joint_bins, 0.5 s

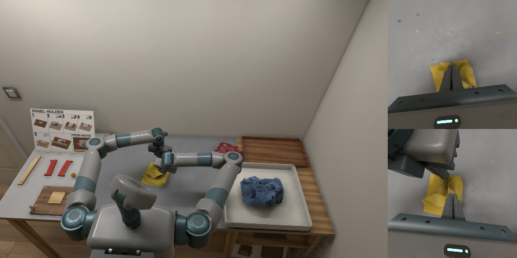R joints 81 28 -91 122 -123 79 -71, 566 -18 58, 37 20 -91, -15 -95 -28, 2. L joints 86 14 -94 83 -93 84 55, 648 13 34, -1 0 -100, -23 -97 0, 3. Torso joints 648. Base. Camera -354 -232 1349, 71 2 -70, 5 -100 2

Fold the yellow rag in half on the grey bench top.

128 128 128 128 128 128 128 0 124 133 126 132 124 124 127 11 128 128 128 128
